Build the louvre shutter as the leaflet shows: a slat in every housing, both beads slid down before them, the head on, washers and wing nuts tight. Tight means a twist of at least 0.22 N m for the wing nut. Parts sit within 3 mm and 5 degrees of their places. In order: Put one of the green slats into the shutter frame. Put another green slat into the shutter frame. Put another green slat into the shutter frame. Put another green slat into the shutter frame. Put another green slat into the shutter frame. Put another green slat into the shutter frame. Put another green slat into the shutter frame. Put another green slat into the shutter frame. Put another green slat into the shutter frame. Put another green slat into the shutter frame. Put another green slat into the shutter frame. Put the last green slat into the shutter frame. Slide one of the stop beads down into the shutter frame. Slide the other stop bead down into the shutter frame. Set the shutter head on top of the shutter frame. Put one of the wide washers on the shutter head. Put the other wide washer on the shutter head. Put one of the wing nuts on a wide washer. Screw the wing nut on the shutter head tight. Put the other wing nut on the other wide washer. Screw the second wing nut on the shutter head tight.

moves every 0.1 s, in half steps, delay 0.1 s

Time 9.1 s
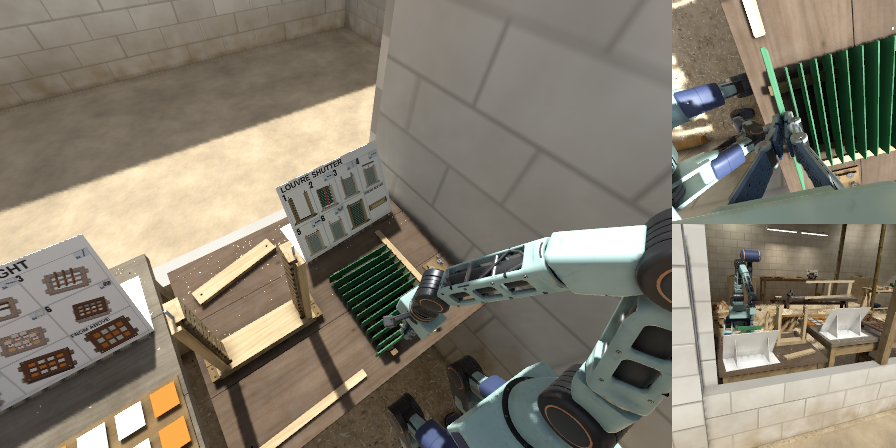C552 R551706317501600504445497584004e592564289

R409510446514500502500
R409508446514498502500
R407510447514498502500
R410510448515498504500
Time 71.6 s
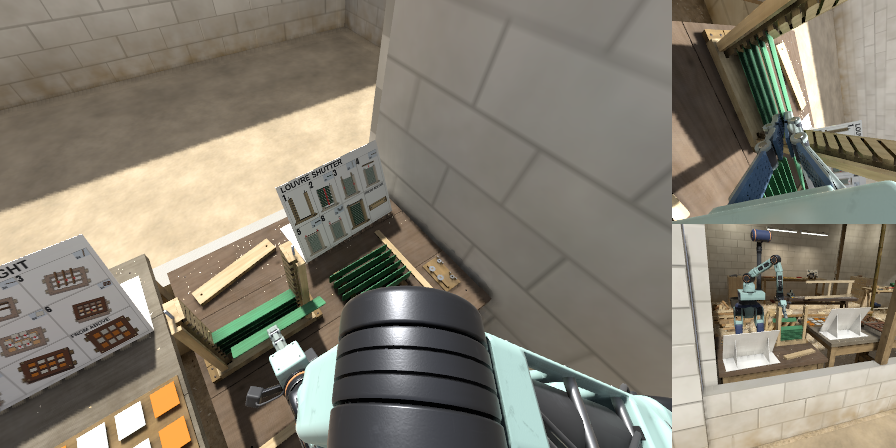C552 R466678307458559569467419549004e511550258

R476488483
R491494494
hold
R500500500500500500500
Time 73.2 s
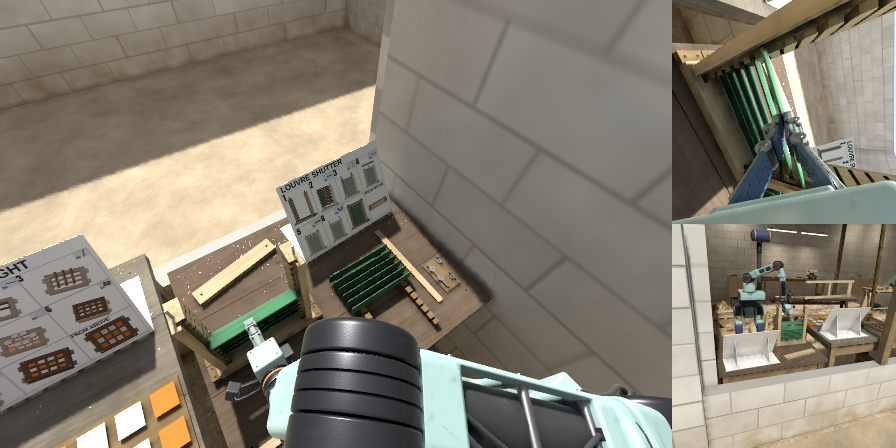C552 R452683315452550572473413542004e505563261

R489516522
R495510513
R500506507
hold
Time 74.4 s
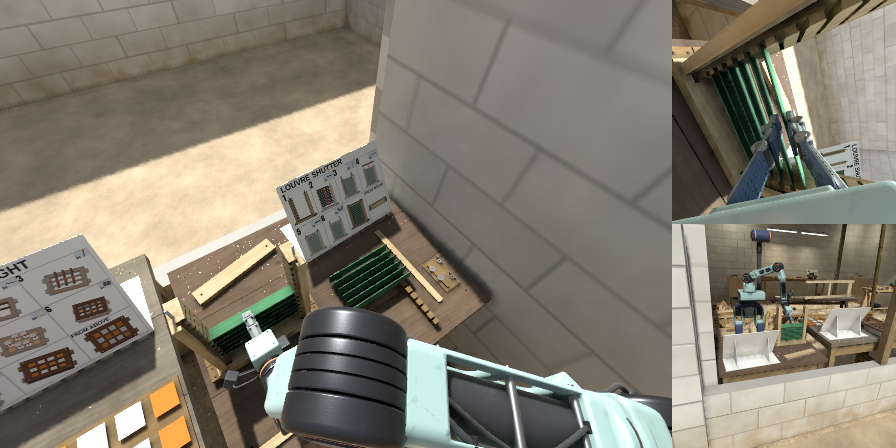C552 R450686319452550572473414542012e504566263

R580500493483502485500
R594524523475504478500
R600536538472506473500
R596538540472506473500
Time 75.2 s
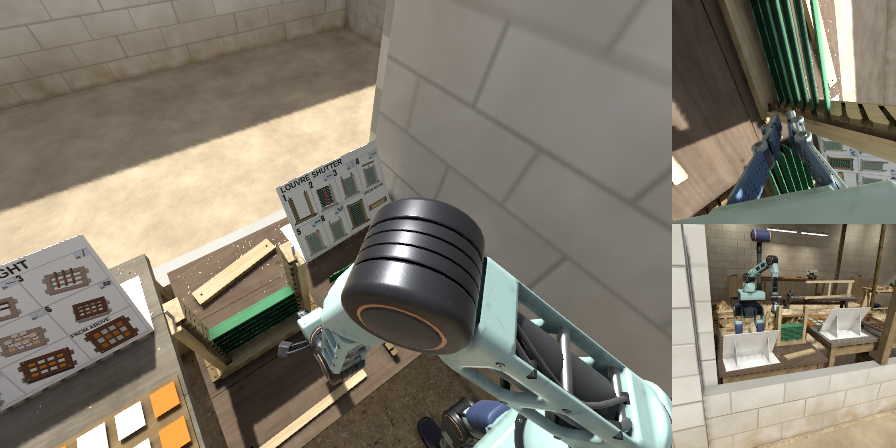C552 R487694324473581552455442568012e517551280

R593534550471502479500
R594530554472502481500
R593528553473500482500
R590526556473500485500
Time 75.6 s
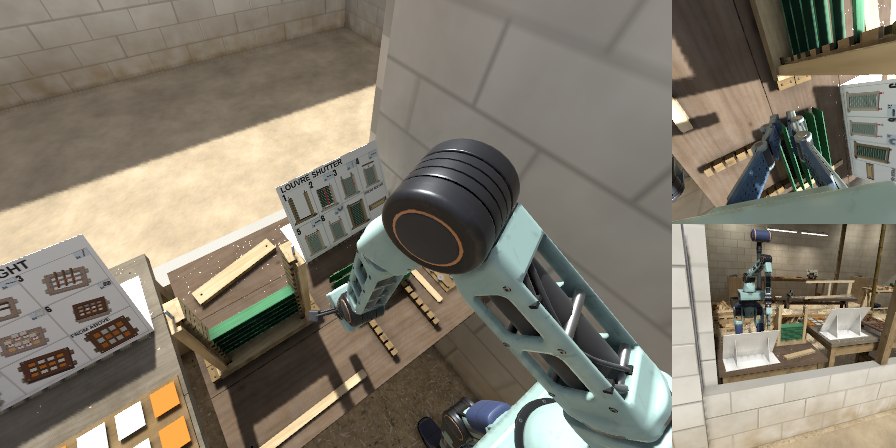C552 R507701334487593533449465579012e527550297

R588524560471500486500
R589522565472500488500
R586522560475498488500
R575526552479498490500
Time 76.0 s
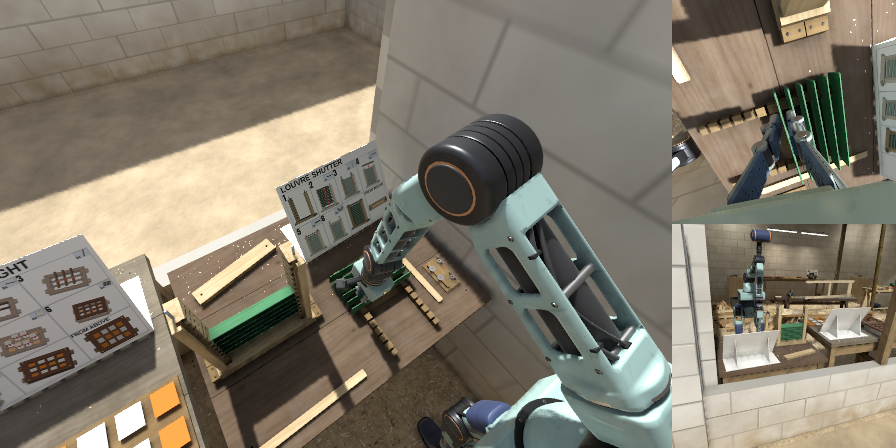C552 R527706347496599512447488584012e539554312

R552534537484500494500
R528530519491500497500
R509514506
R501502502
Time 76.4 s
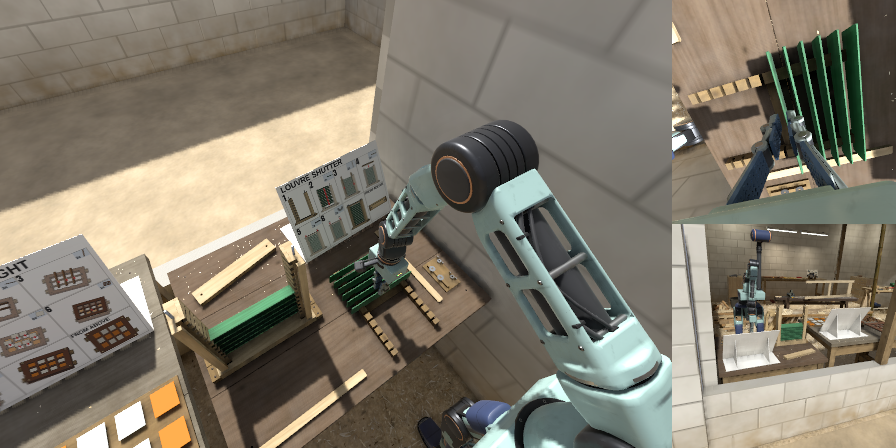C552 R539712355500600499446501584012e546562321

hold
hold
R498516501
R498530501
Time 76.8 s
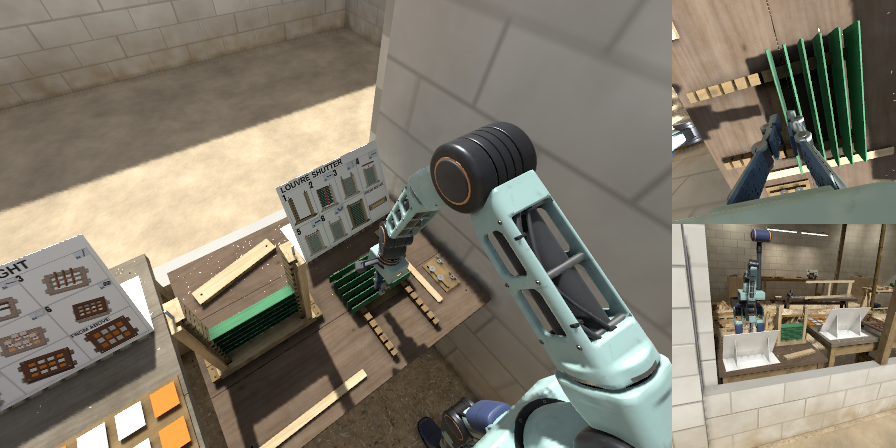C552 R539713355501600499445501584012e546562321

R498536501
R498530501
R500522500
R500516500
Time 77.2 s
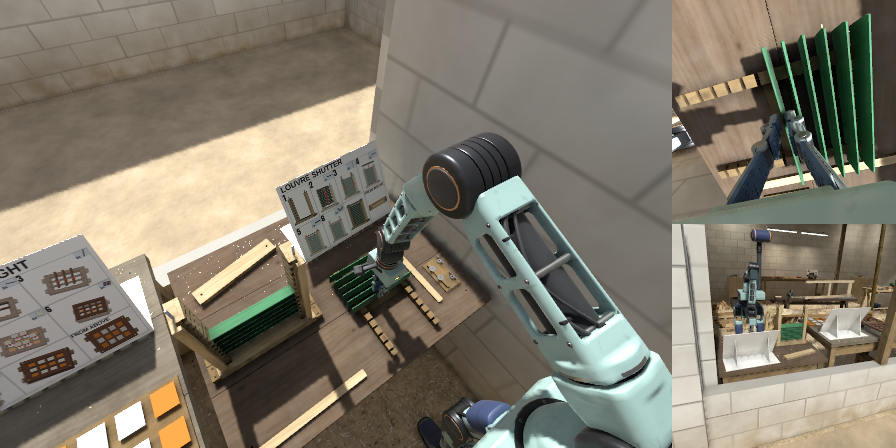C552 R539719355501600499446501584012e545568324

hold
R500502500
R500500500500500500488
hold
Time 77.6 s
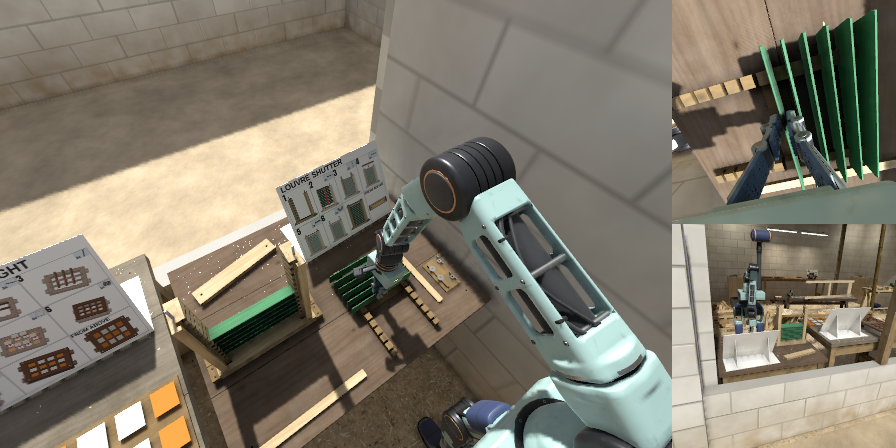C552 R539721355501600499446501584012e545570324

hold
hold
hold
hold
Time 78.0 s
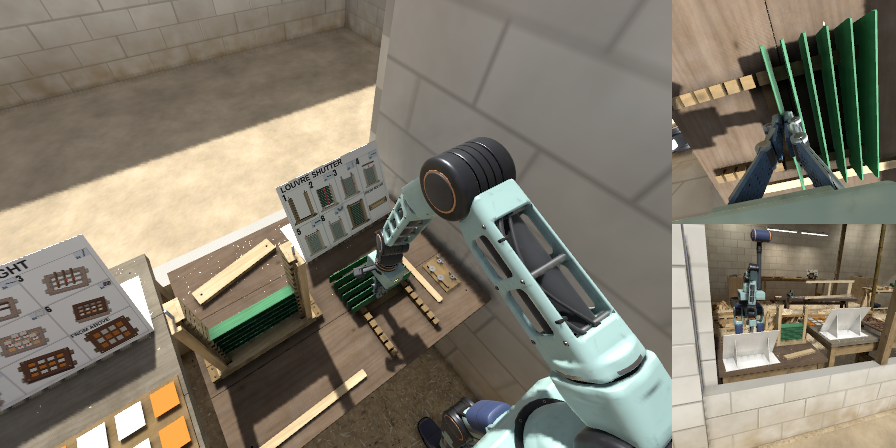C552 R539721355501600499446501584004e545570324

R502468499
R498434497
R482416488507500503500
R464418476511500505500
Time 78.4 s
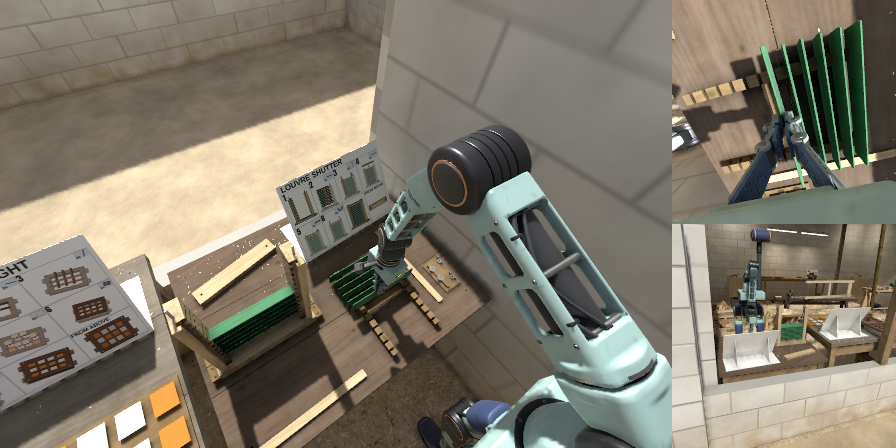C552 R538712355500600500446500584005e545564322

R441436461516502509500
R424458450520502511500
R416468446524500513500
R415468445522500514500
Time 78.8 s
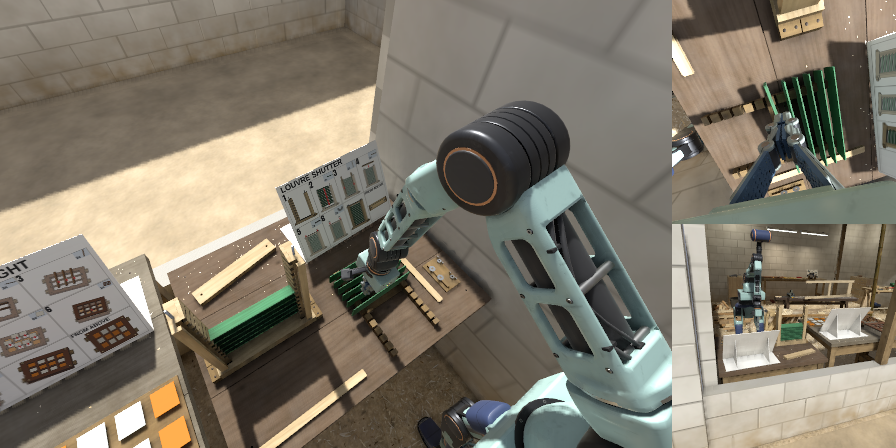C552 R525700346494599514447485583000e542550310

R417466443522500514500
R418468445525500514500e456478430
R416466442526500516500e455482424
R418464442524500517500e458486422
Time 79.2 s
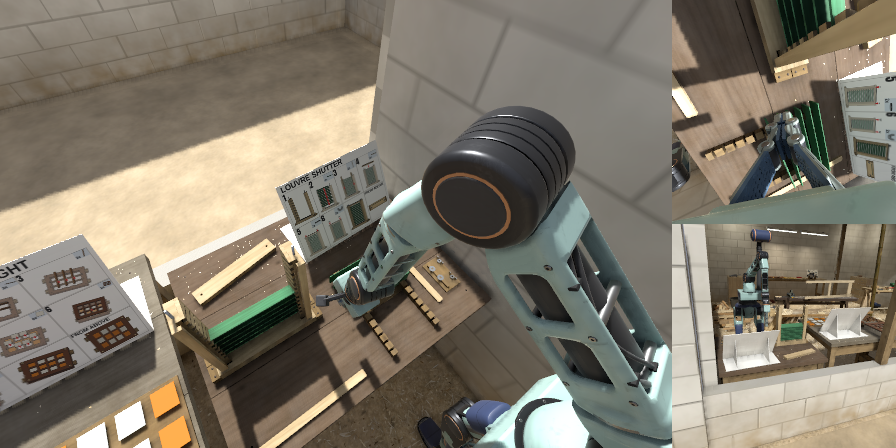C552 R506693335483593532450464579000e534543297

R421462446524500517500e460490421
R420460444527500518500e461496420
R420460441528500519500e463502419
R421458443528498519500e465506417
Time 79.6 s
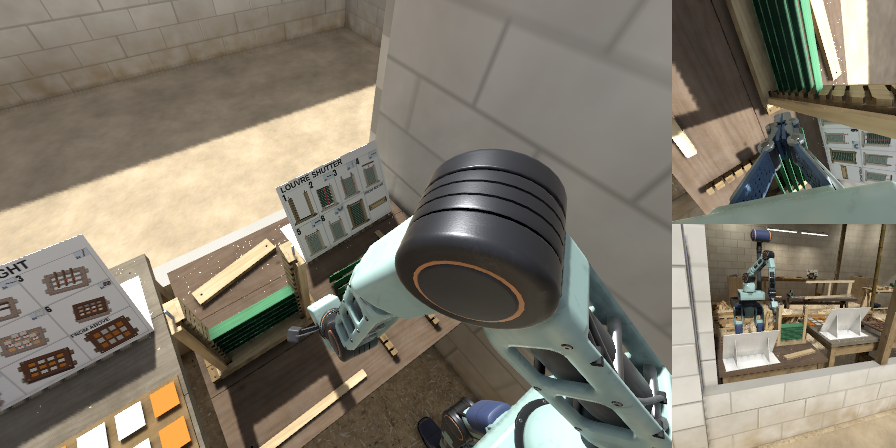C552 R488684323472583549455444570000e525541280

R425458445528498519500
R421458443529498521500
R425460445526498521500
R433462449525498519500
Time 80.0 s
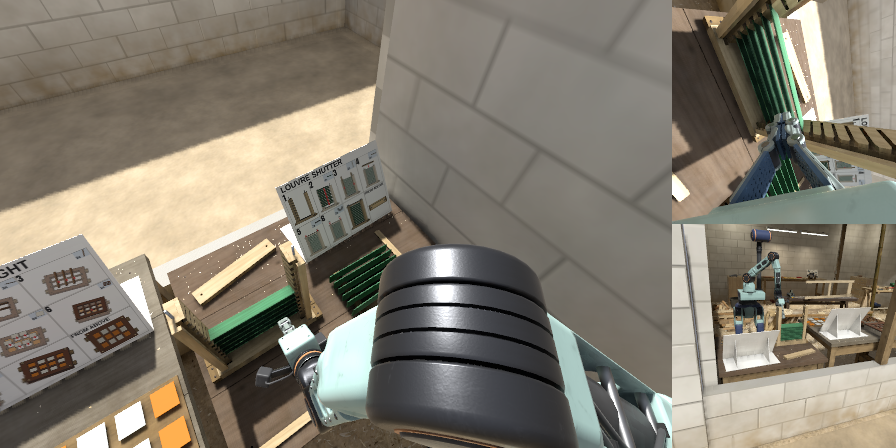C552 R471675311461566565464425555000e517543263

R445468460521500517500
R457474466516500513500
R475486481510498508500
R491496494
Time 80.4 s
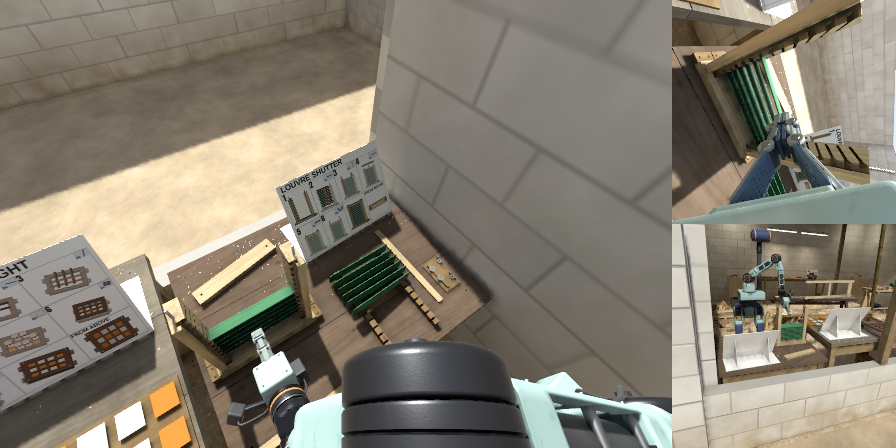C552 R460668303455551573472414543000e513547252

hold
hold
R523514518492502491514
R546528538484502484512
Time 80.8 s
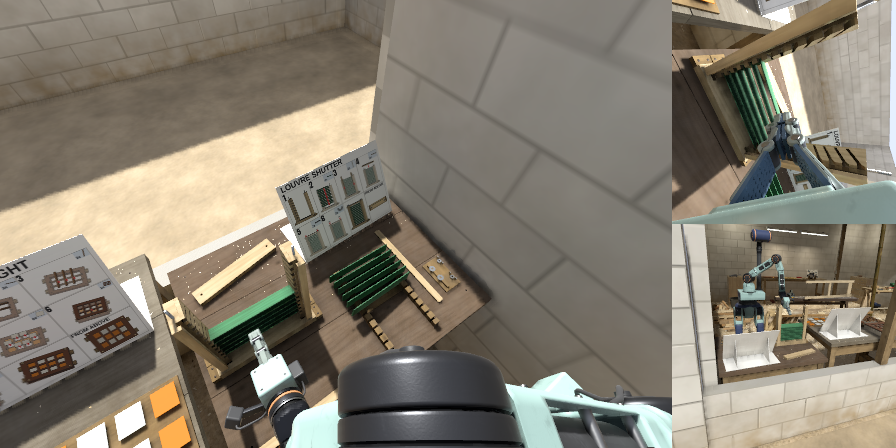C552 R460669303454551573472414543000e512548251

R558534552479502480500
R565538555477502477500
R569540557477502477500
R574542561475502478500
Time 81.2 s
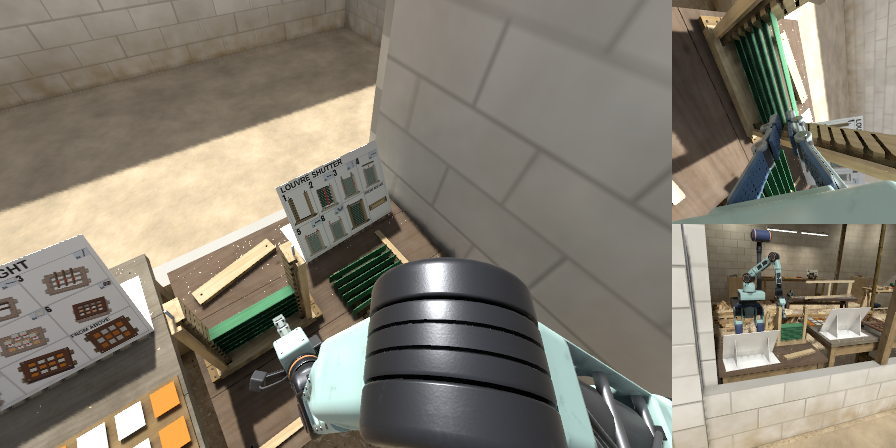C552 R474676313465568564461427556012e516544261

R577544561472502478500
R578542560472502478500
R579540557472500478500
R578540556472500481500
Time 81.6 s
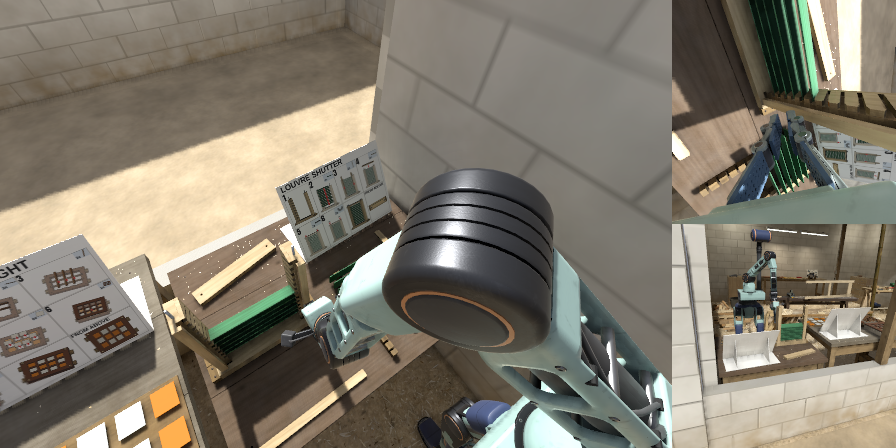C552 R491686326477584549452446569012e522542276

R580538556471500483500
R581538553473500485500
R583538552472498488500
R583536549472496491500
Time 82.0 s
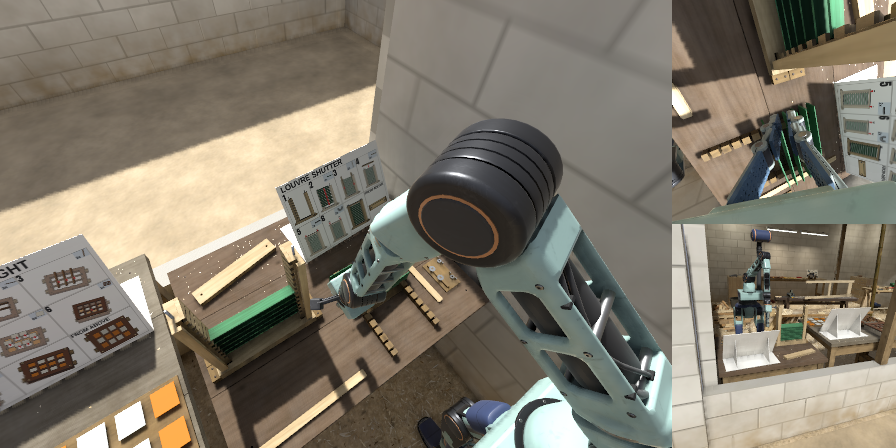C552 R508694337488595530446468578012e530544293

R585534548473496492500
R586534547471496493500
R585534545469496495500
R581534543472498495500
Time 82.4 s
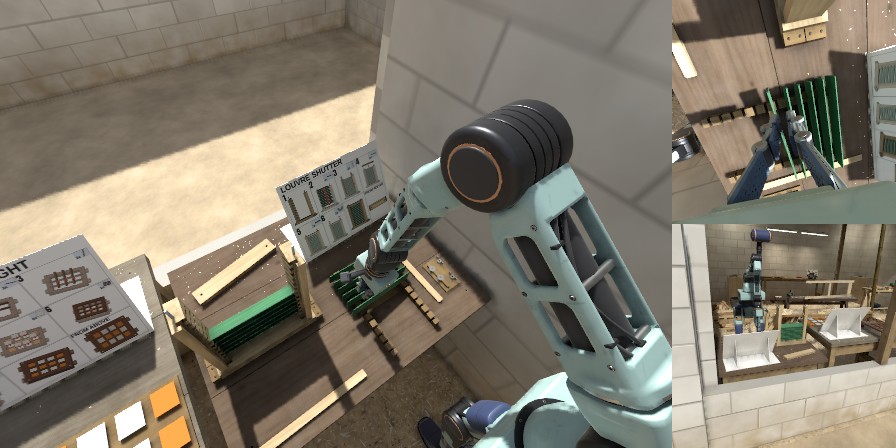C552 R527702347492599508443489581012e543550311

R562540533481498497500
R536540516489498498500
R515524507
R504506502
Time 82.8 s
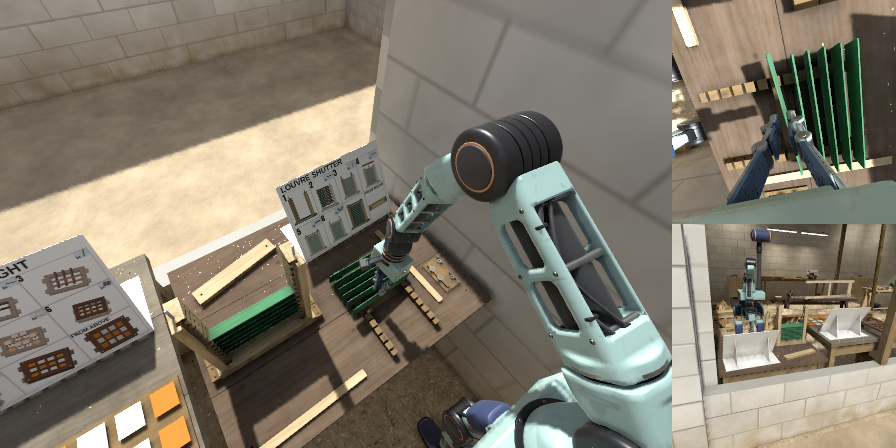C552 R539710353494600494441501581012e552559323

R500500500
hold
R500504500
R499516498
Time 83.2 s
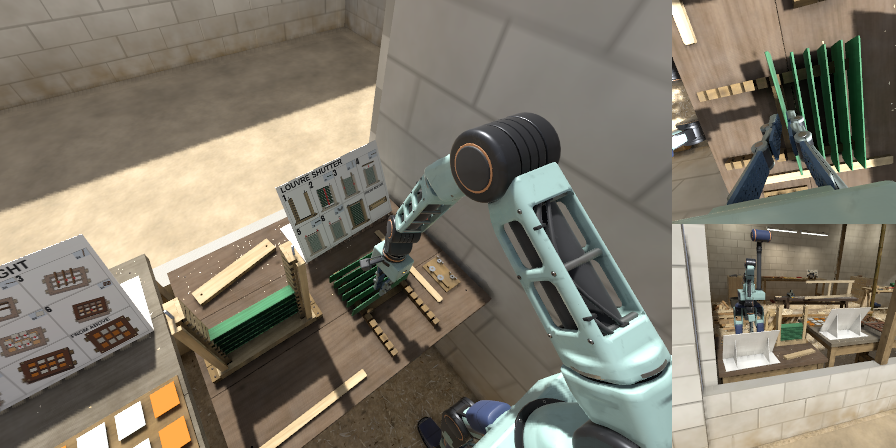C552 R539710353494600495441500581012e552560323

R497530500
R497534500
R498530501
R500522500
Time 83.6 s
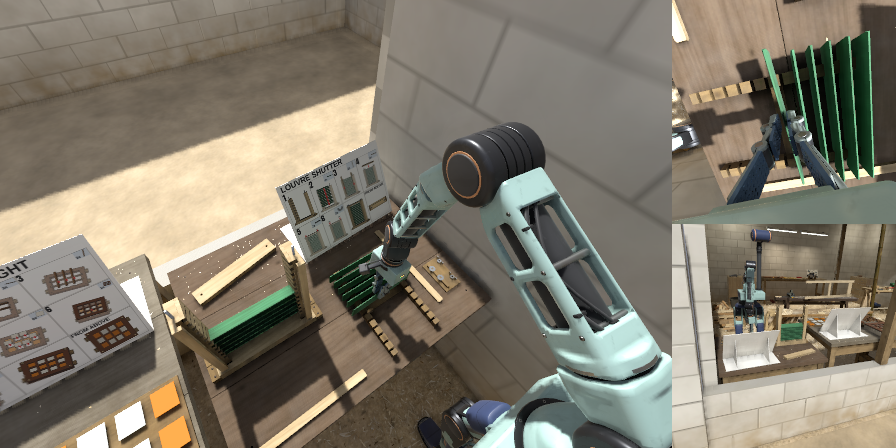C552 R539716353494600495441501581012e551565325

R500516500
hold
R500502500
R502500499501500502488
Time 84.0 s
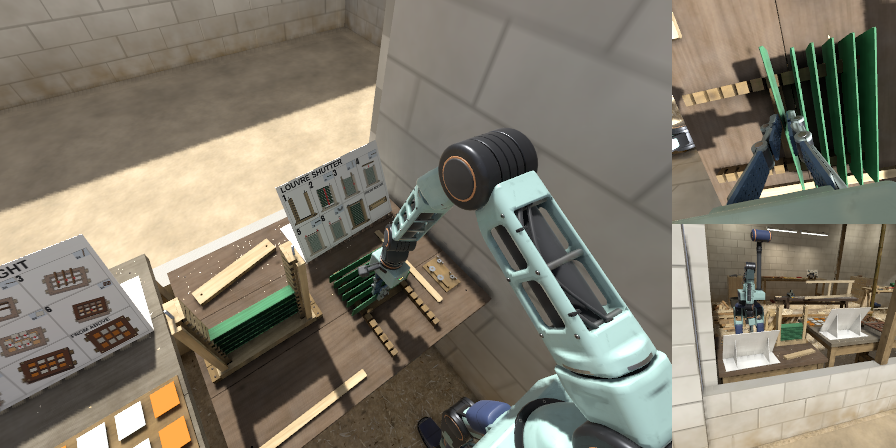C552 R539719353494600495441500581012e551568327

hold
R500500500
hold
R500494500
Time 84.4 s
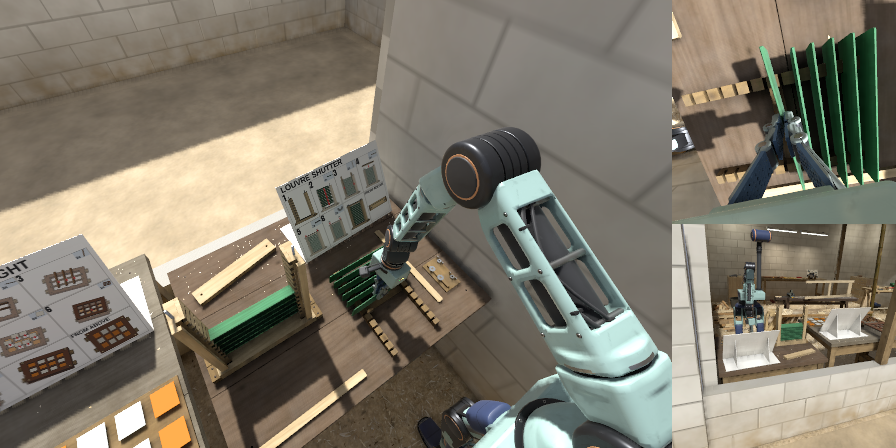C552 R539719353493600496441500581004e552567327

R500468500
R500438500
R500426500
R500430500
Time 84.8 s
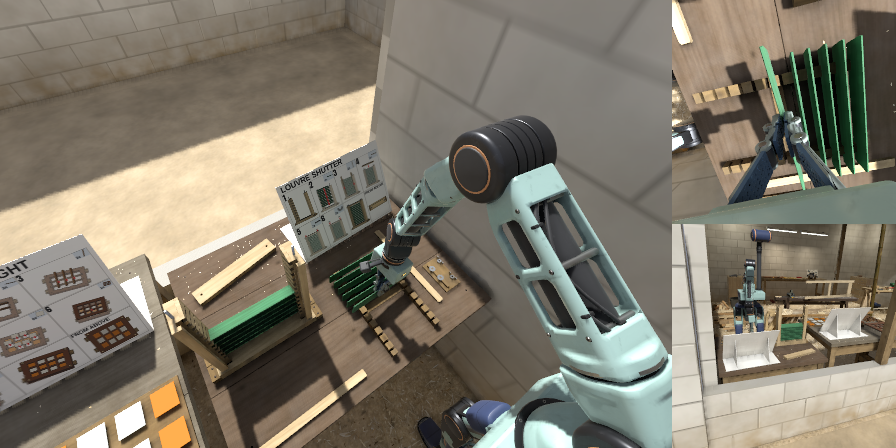C552 R539708353493600496441499581004e552558323

R500458500
hold
hold
hold
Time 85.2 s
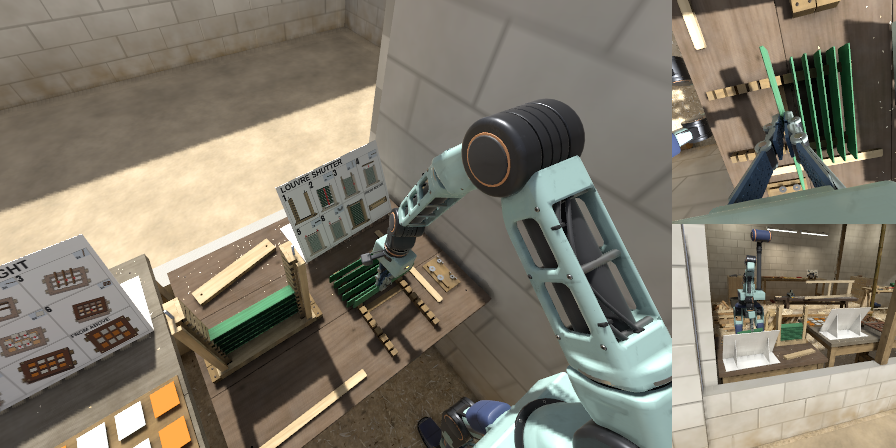C552 R539703353493600495441500581004e553554320

R475490486508500501500
R448480471517502503500
R434472461523504506500
R429470457526504506500
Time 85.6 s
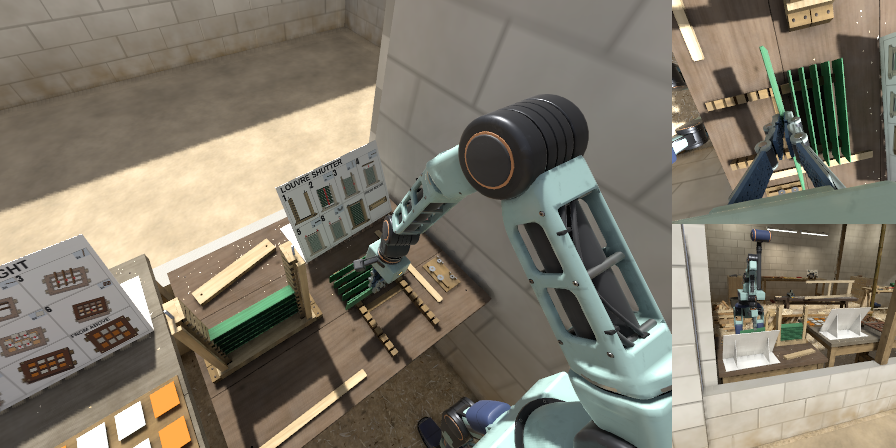C552 R531700349492600504442492581004e550551316

R425468452526504509500
R420466448526504509500
R420466448527504511500
R417466448528504512500e449482426
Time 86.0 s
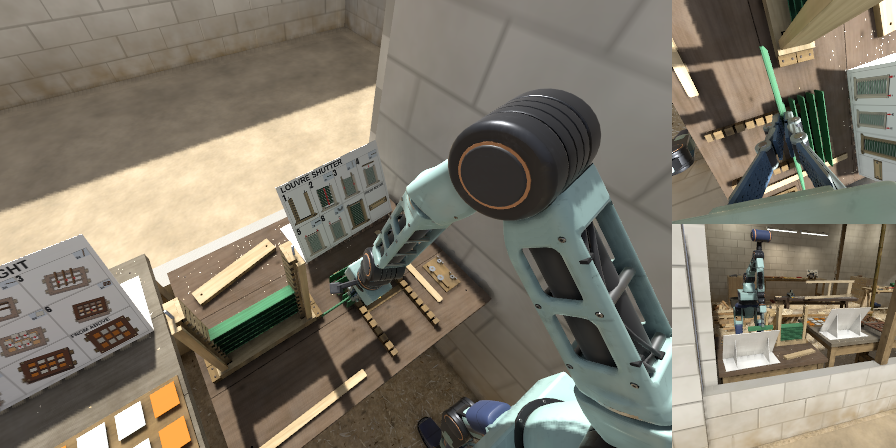C552 R515693339486596524446473579004e541543304

R419466447527504515500e449486423
R421466446526502513500e452492424
R422464447527502515500e458496429
R422464447526502516500e461502430
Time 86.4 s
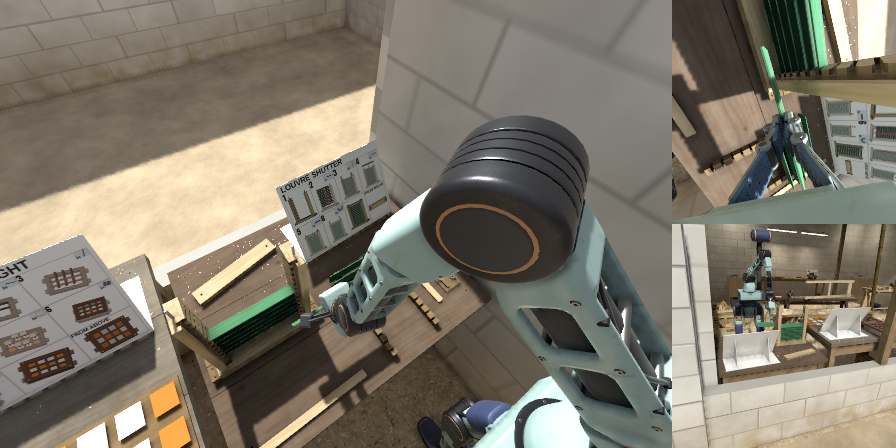C552 R497685328479587544451452573004e530540288

R420464444525500519500e461508430
R422466444525498519500e463512433
R422464444526498521500
R422464444526498521500
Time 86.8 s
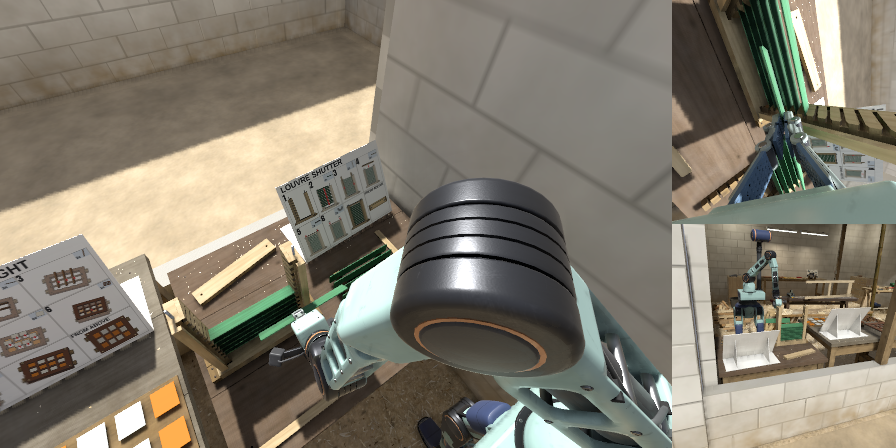C552 R479678316468574560459432561004e522540273

R429466447524498520500
R438470453521496520500
R447474459519496516500
R457478466515498514500
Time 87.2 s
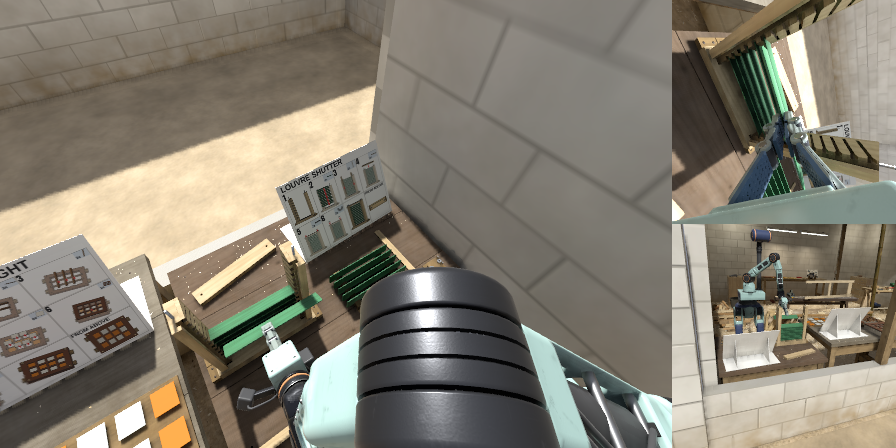C552 R465670306457557570469418547004e515545260

R476488480508498509500
hold
hold
hold
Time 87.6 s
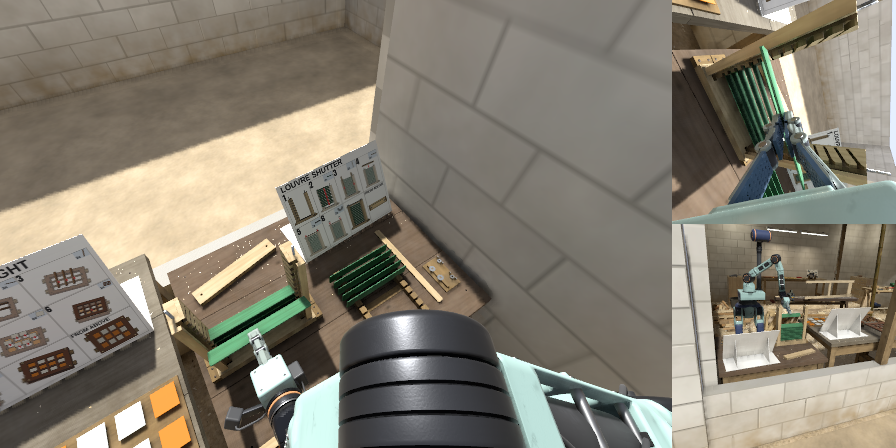C552 R460668302454551573472414542004e513548255

R490510514
R482518527
R481522533500498500500
R483518529
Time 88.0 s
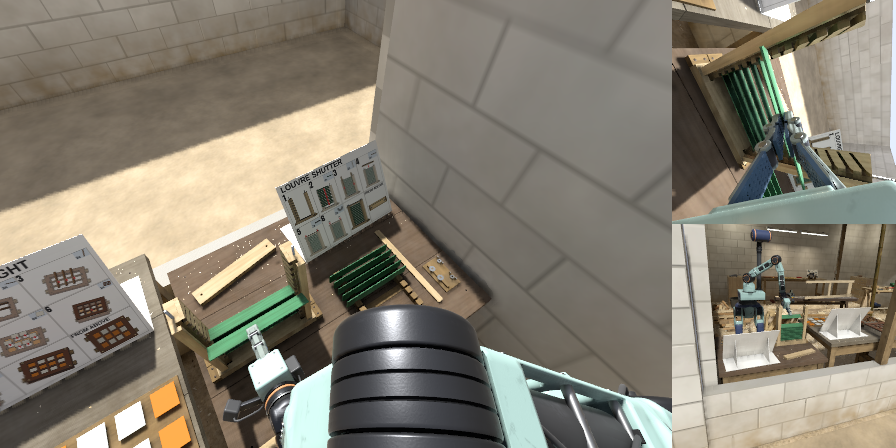C552 R458671306454550573472414542004e511550257

R486516522
R486516522
R484516523
R483516529
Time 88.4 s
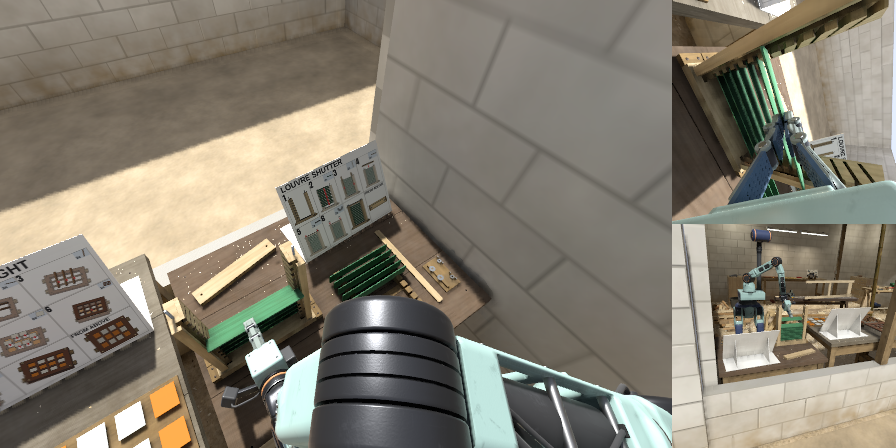C552 R454674311454551573472414542004e509554260

R484520533
R486520532
R487520531500500500500
R482524537
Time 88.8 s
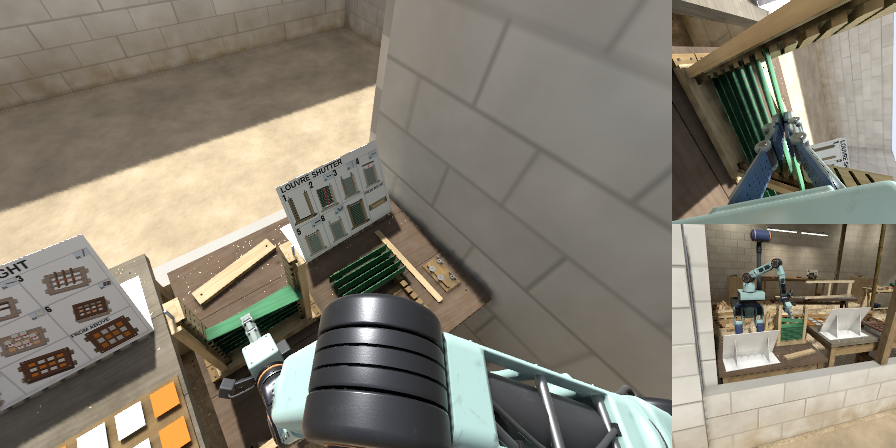C552 R452677315453550572472413542005e507558263

R485522535
hold
hold
R503500505
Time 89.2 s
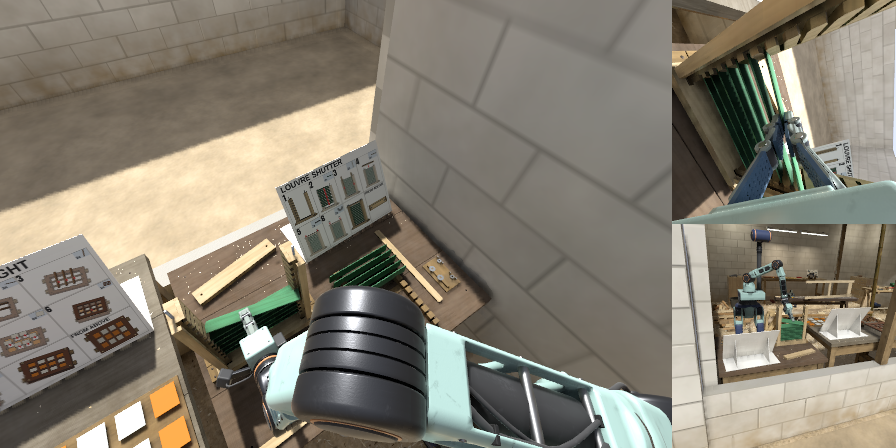C552 R449680319453550573472414542004e506561265

R504498502
R512488489
R523478474
R527472462
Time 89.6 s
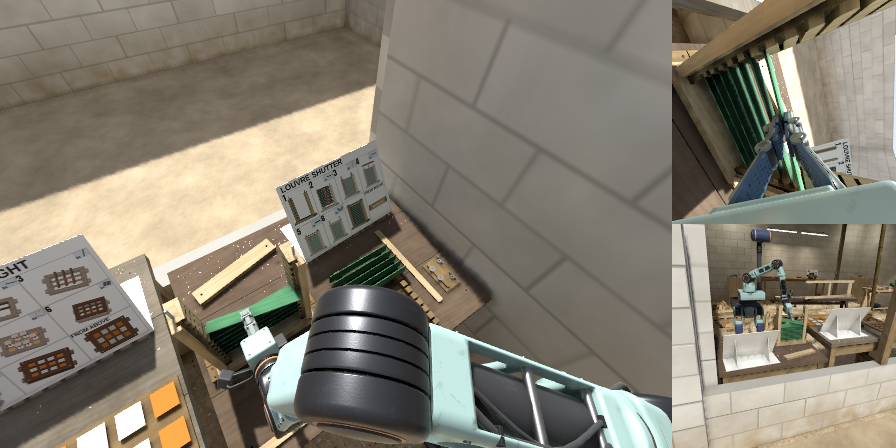C552 R451678318453551573472414542004e507560265

R525474463
R523474462
R524474464
R524474464
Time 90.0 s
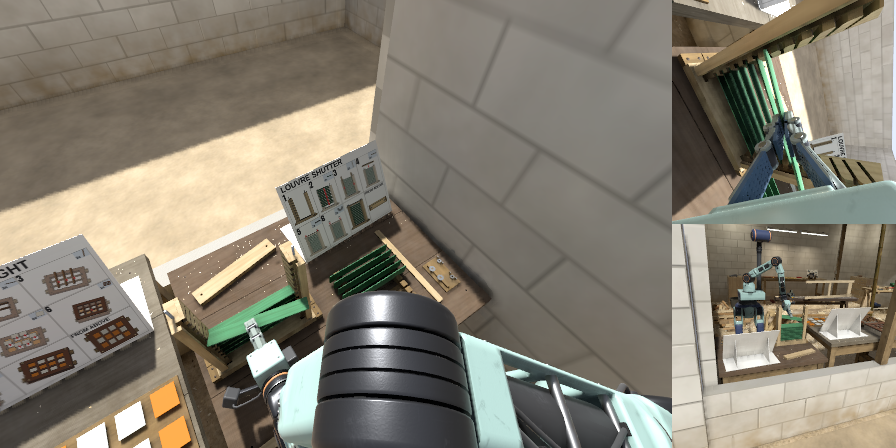C552 R456673309453551572472414542004e510553261

R524476464500498500500
R519480475500492503500
R514488488496486505500
R506496501495484503500
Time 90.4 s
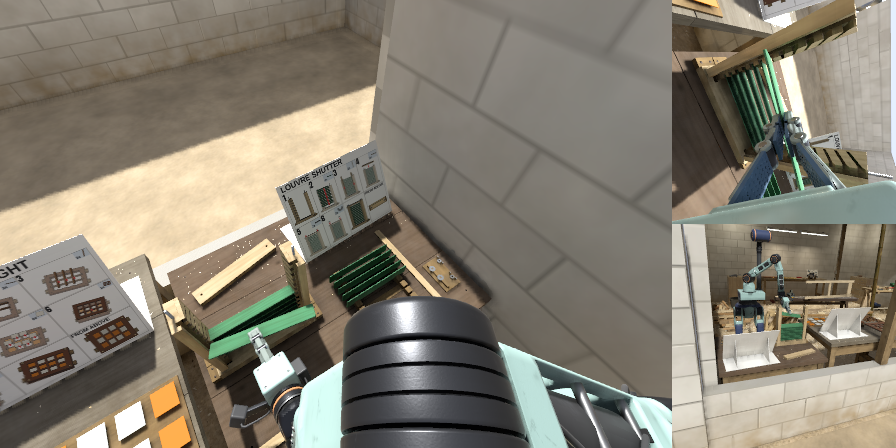C552 R460668303449550570472414541004e513548257

R502502506495484503500
Re501500509
hold
hold
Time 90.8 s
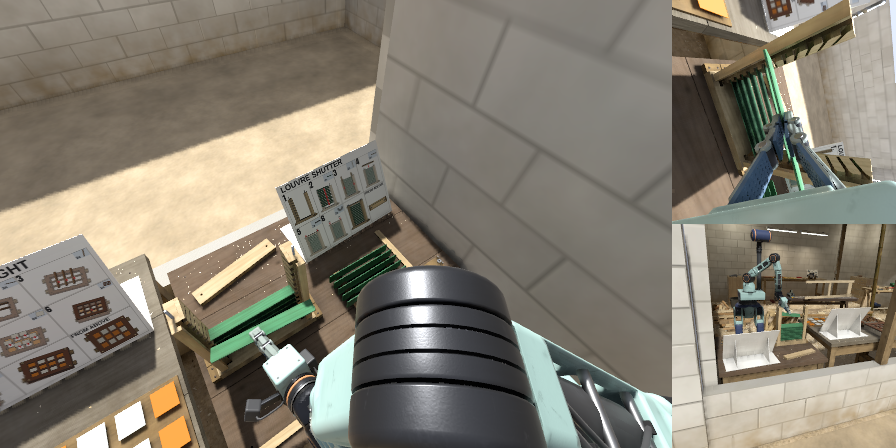C552 R461668303442551564470414541004e514546261

hold
R492506510498494504500
R486514522496490508500
R485518527496490508500
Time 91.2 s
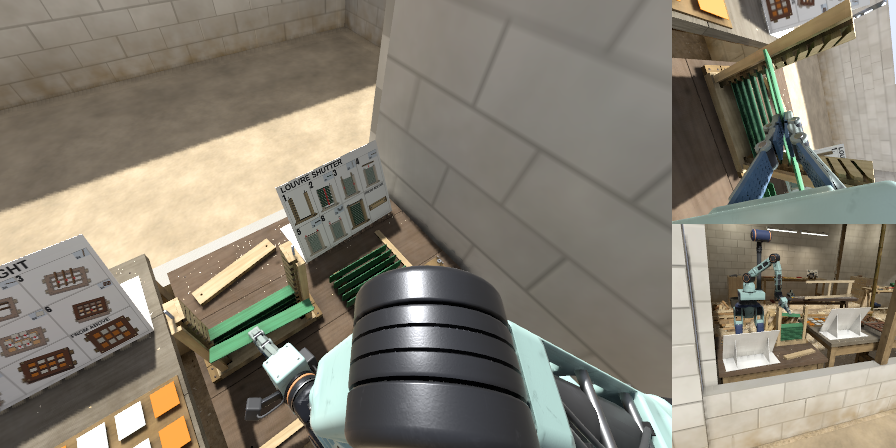C552 R460669305440550562470414541004e514547262

R484518526497492507500
R484516526
R486518525
R483516524
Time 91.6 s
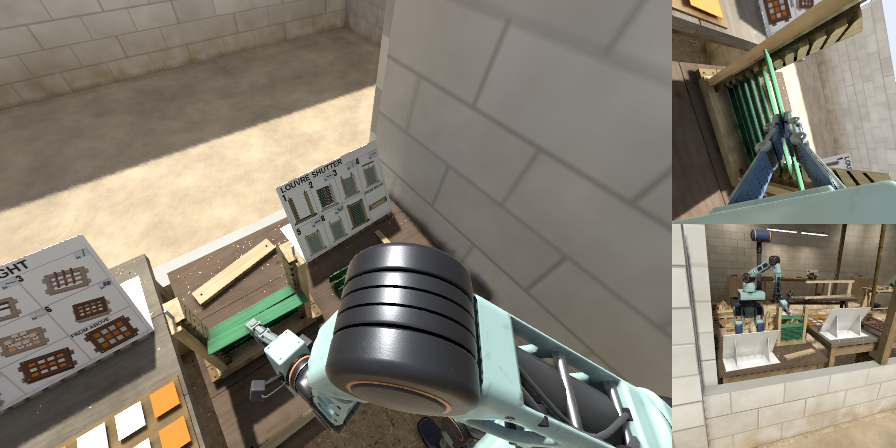C552 R457673310435549559472413541004e512551268

R485518527
R483518529
R483520529
R483520529
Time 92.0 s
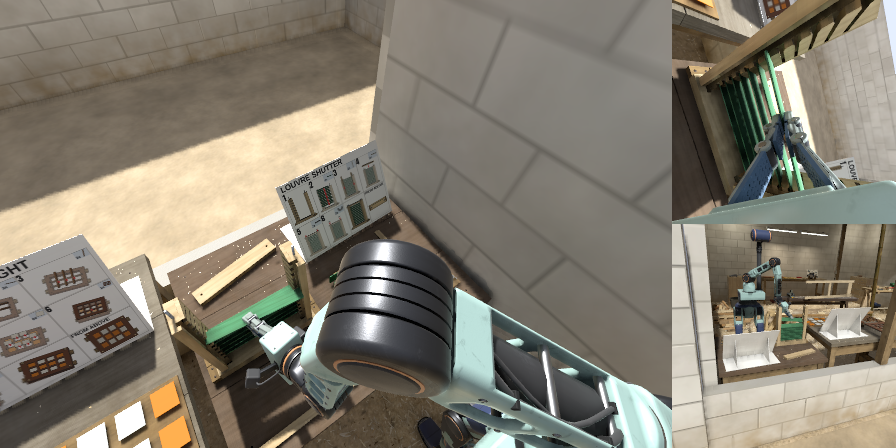C552 R453677316436549559472413541004e511555272

R485516527
R491510516
hold
hold
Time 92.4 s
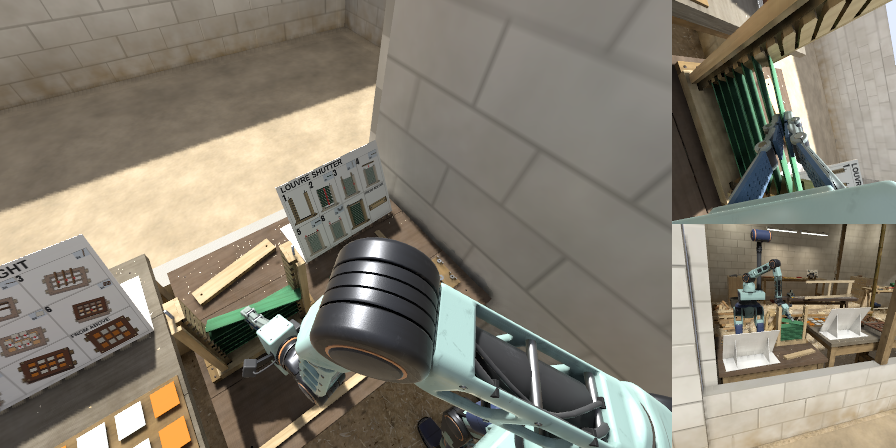C552 R451680320436549559472413541004e509559275

R510488486
R518478470e508474477
R525474463e509470472
R525474463e510472476
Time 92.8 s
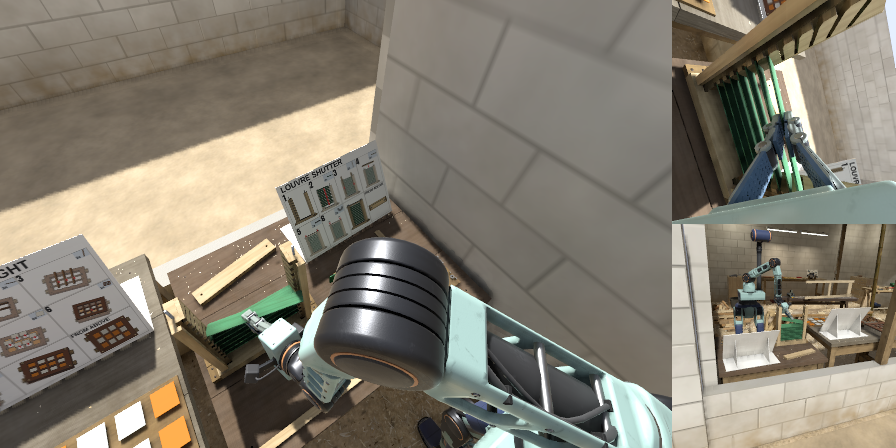C552 R453677316435549559472413541004e510557273

R524474464e511472478
R523474462
R523476462
R522476465500498500500
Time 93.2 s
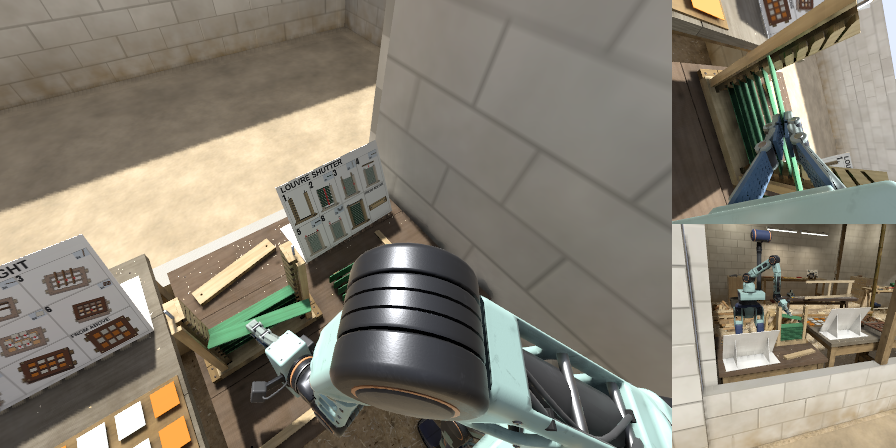C552 R458671308435549559472413541004e513551268

R521480474498494501500
R515484483497488502500
R507492495495484503500
R503502505495484503500
